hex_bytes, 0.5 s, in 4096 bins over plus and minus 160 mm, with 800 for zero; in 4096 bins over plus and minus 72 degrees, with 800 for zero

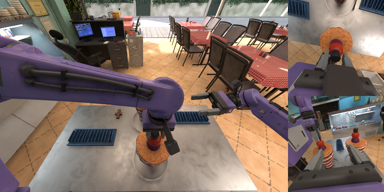R 245 335 283, -99 17 -1, -1 0 100, 80. L 43 361 157, 0 100 0, 100 0 3, 44. Base. Head 0 45. Camera 721, 0 70 71, 100 0 0

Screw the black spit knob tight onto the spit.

80080080080080080025A7FB7F67FF8077FE26988C800800800800800
